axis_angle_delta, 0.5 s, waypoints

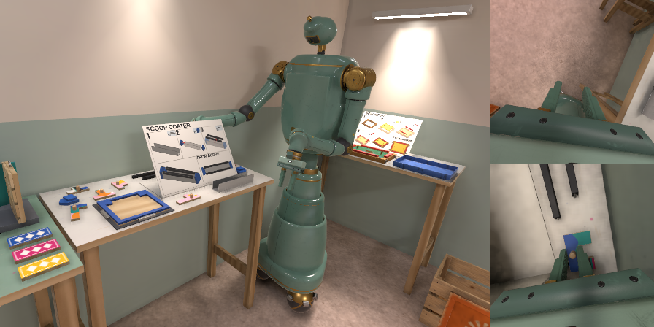R 583 -297 27, 26 4 -97, 12 -99 0, 18. L 383 194 48, 29 8 -95, 26 -97 0, 40. Base. Camera 1252 961 516, -60 -73 -32, -79 61 8

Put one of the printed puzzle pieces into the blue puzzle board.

right position: -0.1 -0.1 -0.7
left position: 0.0 0.0 0.0
base: 0.0 0.0 0.0
